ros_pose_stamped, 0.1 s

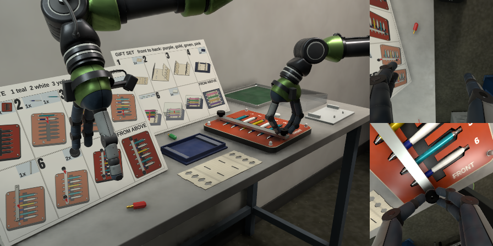R 331 221 59, -2 -3 -100, -34 -94 4, 18, tips 0 -19 145, 12 17 146, -12 16 147. L 224 843 186, -1 0 -100, -100 2 1, 126, tips 0 75 145, 12 -74 147, -12 -74 147. Base. Camera -320 1050 449, 76 -55 -34, -58 -81 -1
right_pose: {position: {x: 0.3308, y: 0.2213, z: 0.0588}, orientation: {x: 0.985, y: -0.174, z: -0.007, w: 0.018}}
right_gripper: {position: 0.0183}
right_thumb: {thumb_x: 0.0000, thumb_y: -0.0188, thumb_z: 0.1452}
right_index: {index_x: 0.0115, index_y: 0.0169, index_z: 0.1465}
right_middle: {middle_x: -0.0115, middle_y: 0.0163, middle_z: 0.1466}
left_pose: {position: {x: 0.2240, y: 0.8431, z: 0.1865}, orientation: {x: 0.702, y: -0.713, z: -0.002, w: 0.002}}
left_gripper: {position: 0.1261}
left_thumb: {thumb_x: 0.0000, thumb_y: 0.0752, thumb_z: 0.1454}
left_index: {index_x: 0.0115, index_y: -0.0741, index_z: 0.1465}
left_middle: {middle_x: -0.0115, middle_y: -0.0741, middle_z: 0.1465}
base: {forward: 0.0000, left: 0.0000, turn_left: 0.000}

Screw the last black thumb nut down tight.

right_pose: {position: {x: 0.3305, y: 0.2213, z: 0.0593}, orientation: {x: 0.985, y: -0.171, z: -0.003, w: 0.020}}
right_gripper: {position: 0.0211}
right_thumb: {thumb_x: 0.0000, thumb_y: -0.0208, thumb_z: 0.1452}
right_index: {index_x: 0.0115, index_y: 0.0189, index_z: 0.1464}
right_middle: {middle_x: -0.0115, middle_y: 0.0183, middle_z: 0.1466}
left_pose: {position: {x: 0.2236, y: 0.8432, z: 0.1863}, orientation: {x: 0.702, y: -0.713, z: -0.002, w: 0.002}}
base: {forward: 0.0001, left: 0.0000, turn_left: 0.000}
